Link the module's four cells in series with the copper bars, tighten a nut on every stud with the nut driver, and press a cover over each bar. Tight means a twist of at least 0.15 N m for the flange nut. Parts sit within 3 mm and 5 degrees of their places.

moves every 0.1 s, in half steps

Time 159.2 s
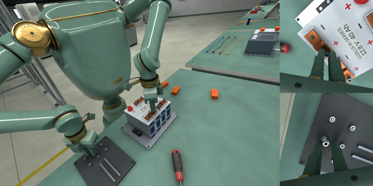C534 R431621323501600502600500490020e364540309 L501593349500600499516501599010e520491400

L497502500500608500500
L497502500500606500500
L497500500500606500500
L497500500500606500500
L497502500500606500500
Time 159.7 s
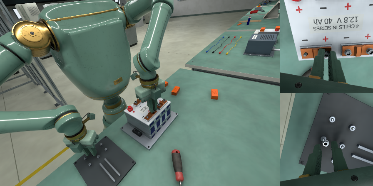C534 R431621323501600502600500490020e364540309 L500593350500600499590500544010e523493401

L500502500500608503500
L500502500500608503500
L498500499500606500500
L497500500498606499500
L498502499500606500500
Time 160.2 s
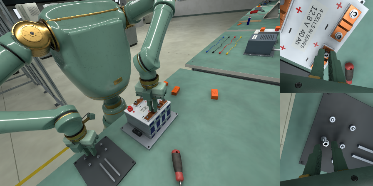C534 R430621323501600502600500490020e363540309 L500593350500600500587500451010e525495402

L497502500500606500500
L497502500500608500500
L500500500500608503500
L498500499502606501500
L498502499500606500500
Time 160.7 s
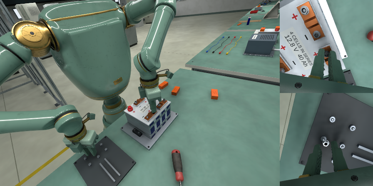C534 R430621323501600502600500490020e363540309 L501593350500600501510501400010e526497403

L498502499500608500500
L500500500499606502500
L500500500499598502500
L498502499500580500500
L498502499500562500500
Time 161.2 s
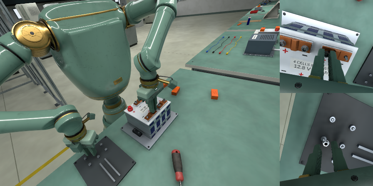C534 R430621323501600502600500490020e363540309 L501593350500600501432501426010e527498403

L498500499500542500500
L498500499500526500500
hold
hold
L500500500500500500500
hold
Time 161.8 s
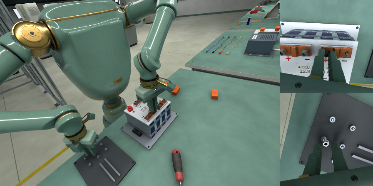C534 R430621323501600502600500490020e364540309 L501593350500600501421501439010e527498403

hold
L498498499
hold
hold
L498496499
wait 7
L498494499
hold
L498492499
hold
hold
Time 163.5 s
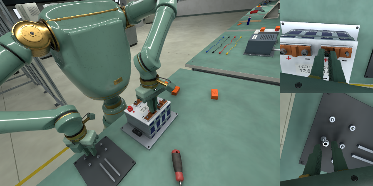C534 R431621323501600502600500490020e364540309 L501593350501600501421501439010e527498403

hold
L498492499
hold
hold
L497496500
L499498502500500500497
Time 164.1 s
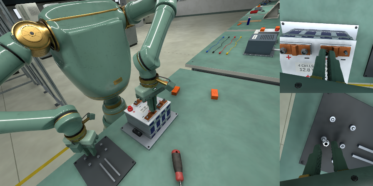C534 R430621323501600502600500490020e363540309 L500592350501600501421501439006e527497403

hold
L500500500
hold
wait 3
L499494502
L499488502
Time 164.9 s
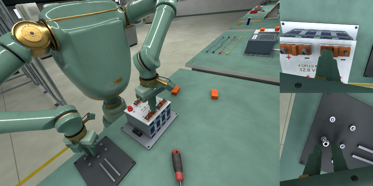C534 R430621323501600502600500490020e364540309 L500592350501600501421501439000e527497403

L499480502
L500476500500500500540
L501470498500500500540
L500468500500500500535
L499470502
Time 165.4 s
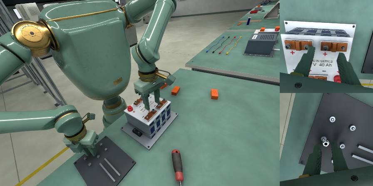C534 R430621323501600502600500490020e364540309 L500585349501600501421501439045e527493405

L500474500
hold
hold
hold
L503494507498494503500
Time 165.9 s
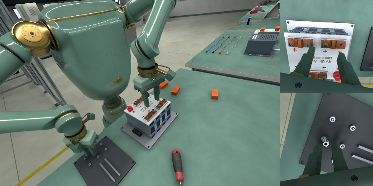C534 R430621323501600502600500490020e364540309 L501582349500600501421501439045e527491405

L508486513494486508500
L513480516491478513500
L516476519490474517500
L517474522490472517500
L517472524490470517500
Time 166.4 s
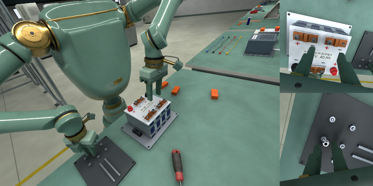C534 R430621323501600502600500490020e363540309 L503578353491599493433489427045e536489415

L517474524489470519500
L518474523489470519500
L519474521489470519500
L518472520489470519500
L518474520491470520500
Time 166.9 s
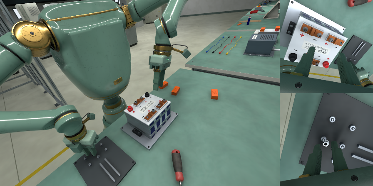C534 R430621323501600502600500490020e363540309 L509571359478595478461470413045e547489432

L516478519492472521504
L513482519495474524500
L512486518499476526500
L512488518500476527500
L513486516498476528500
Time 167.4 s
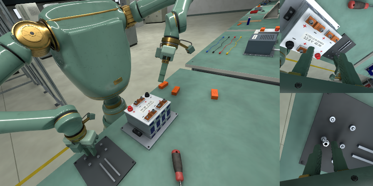C534 R430621323501600502600500490020e363540309 L512566364465588467490462408049e553493446

L515486518498476528500
L515486518498476528500
L513486519498476528500e510522551
L512486518498476528500
L512486518498476528500
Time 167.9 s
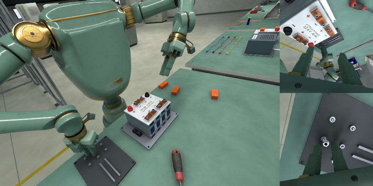C534 R430621323501600502600500490020e363540309 L516563369453576456520461410049e556500461

L515486518498476528500
L515486518498476528500
L515486518498476528505
L515486518498478528500
L515488518496480529497
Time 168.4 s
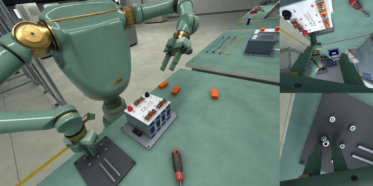C534 R430621323501600502600500490020e363540309 L520559373446562443548467419054e556507474

L513490519494486533500
L512492518491490533500
L513492516490494535500
L513492516490494535500
L515492518489494534500
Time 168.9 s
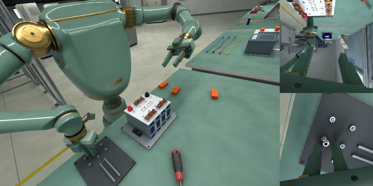C534 R430621323501600502600500490020e363540309 L523557378437540434564479426051e554517484

L515490518487494535500
L515490518489494536500
L516492519489494536500
L517492517489494534500
L516492516490494532500e491518509
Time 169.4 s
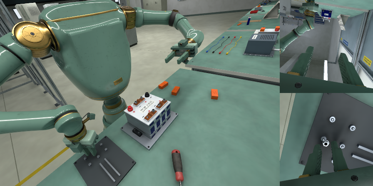C534 R430621323501600502600500490020e363540309 L528555383432513428572493431051e551526490

L512494514492496526500
L510496510495498518500
hold
hold
hold
